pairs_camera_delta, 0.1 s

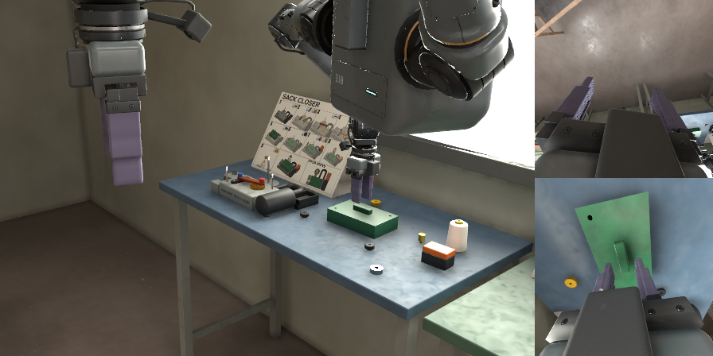R 271 53 1779, -1 94 33, -74 22 -64, 36. L -153 -22 650, -1 94 33, -31 -32 90, 94. Base. Camera 1550, 1 -94 -33

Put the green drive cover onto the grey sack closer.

R: position x=+7 y=+2 z=-3 rotation rx=+0.0 ry=-0.3 rz=-0.2 | L: position x=+0 y=+0 z=+0 | base forward=+0 left=+0 turn_left=+0.0
